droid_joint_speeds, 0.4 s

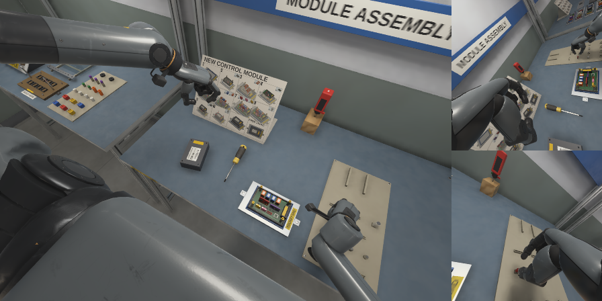R joints 1 38 -51 102 -22 -64 92, 477 -192 943, 13 0 -99, 91 -40 12, 6, tips 16 30 123, 25 63 125, 6 44 75, -13 40 67. L joints 18 110 -30 126 110 -33 -16, 488 328 1224, 0 0 -100, -76 65 0, 16, tips 18 -24 108, 26 -69 109, 6 -44 75, -13 -40 67. Torso joints 906. Base. Head 29 56. Camera 113 34 1649, 49 27 -83, 48 -88 0

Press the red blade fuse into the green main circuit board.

[0.01, 0.00, 0.03, -0.30, -0.03, 0.31, 0.07, 0.94, 0.000, 0.000, 0.000, 0.000, 0.000, 0.000, 0.000, 0.000, 0.000, 0.000, 0.000, 0.000, 0.00, -0.01, 0.00, 0.00, -0.02, -0.01, 0.01, 0.83, 0.000, 0.000, 0.000, 0.000, 0.000, 0.000, 0.000, 0.000, 0.000, 0.000, 0.000, 0.000, 0.000, 0.000, 0.000, 0.000, 0.00, 0.00]
